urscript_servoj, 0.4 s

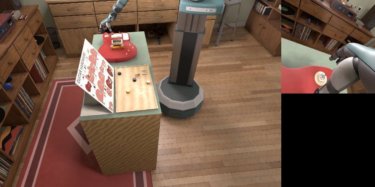R joints 82 74 66 3 14, 181 -705 938, 15 -1 -99, -6 -100 0, 69, tips 16 -11 124, 15 104 124, 6 43 74. Torso joints 844. Base. Camera 1562 -25 1728, -67 -19 -72, -25 97 -2
servoj([1.4325, 1.2860, 1.1494, 0.0466, 0.2444])
rq_move(71)
set_thumb([0.016, -0.011, 0.124])
set_index([0.015, 0.104, 0.124])
set_middle([0.006, 0.043, 0.074])
set_torso([0.844])
set_base([0.000, 0.000, 0.0000])

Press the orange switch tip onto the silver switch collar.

servoj([1.4237, 1.2530, 1.1903, 0.0383, 0.2444])
rq_move(74)
set_thumb([0.015, -0.009, 0.124])
set_index([0.015, 0.100, 0.125])
set_middle([0.006, 0.044, 0.074])
set_base([0.000, 0.000, -0.0002])
